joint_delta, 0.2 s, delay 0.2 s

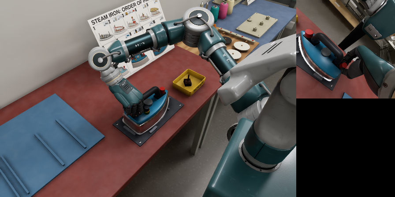R joints 112 30 -112 90 -41 102 54, 441 -89 104, 1 1 -100, -100 -3 -1, 10, tips 15 30 124, 23 54 125, 6 55 125, -9 40 64, -21 39 57. Torso joints 562. Base. Camera 113 308 707, 38 -57 -72, -83 -56 0

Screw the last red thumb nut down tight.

R515536476509547424615490t501505499i499499500m500497498r500501497l500501498 B500500500
